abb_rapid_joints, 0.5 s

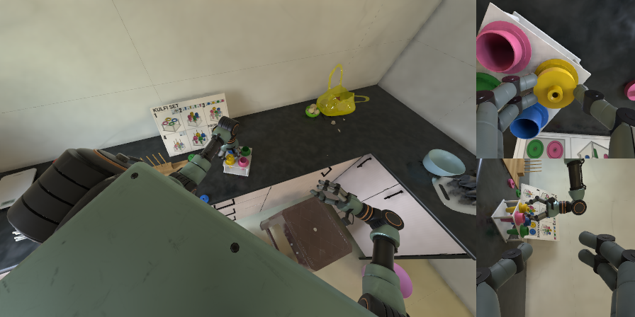R joints 14 12 65 101 -95 -101, 479 -103 251, 0 100 0, 0 0 100, 52, tips 0 -35 146, 12 34 147, -12 34 147. L joints 14 13 84 12 -98 -38, 491 324 120, -1 1 -100, -81 59 1, 39, tips 0 29 145, 12 -28 146, -12 -27 146. Torso joints 939. Base. Head 32 57. Camera 113 37 837, 46 29 -84, 53 -85 0
T_ROB_R: MoveAbsJ [13.6,11.9,65.2,100.7,-94.9,-100.7], vmax, fine, tool0;
T_ROB_R: g_MoveTo 52.5;
T_ROB_R: Set_thumb [0.0,-35.3,145.7];
T_ROB_R: Set_index [11.5,34.2,146.7];
T_ROB_R: Set_middle [-11.5,34.3,147.0];
T_ROB_L: MoveAbsJ [13.7,12.6,84.0,11.7,-98.1,-37.8], vmax, fine, tool0;
T_ROB_L: g_MoveTo 39.0;
T_ROB_L: Set_thumb [0.0,28.6,145.0];
T_ROB_L: Set_index [11.5,-27.7,146.2];
T_ROB_L: Set_middle [-11.5,-27.5,146.2];
Set_torso [938.7];
Set_base [0.0,0.0,0.0];
Set_head [31.9,57.0];

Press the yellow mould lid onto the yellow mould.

T_ROB_R: MoveAbsJ [13.9,11.8,64.8,100.6,-94.9,-100.8], vmax, fine, tool0;
T_ROB_R: g_MoveTo 52.9;
T_ROB_R: Set_thumb [0.0,-35.6,145.7];
T_ROB_R: Set_index [11.5,34.5,146.8];
T_ROB_R: Set_middle [-11.5,34.5,147.0];
T_ROB_L: MoveAbsJ [13.9,12.5,82.4,11.7,-96.7,-38.1], vmax, fine, tool0;
T_ROB_L: g_MoveTo 24.5;
T_ROB_L: Set_thumb [0.0,11.1,139.4];
T_ROB_L: Set_index [11.5,-13.7,142.5];
T_ROB_L: Set_middle [-11.5,-13.3,142.6];
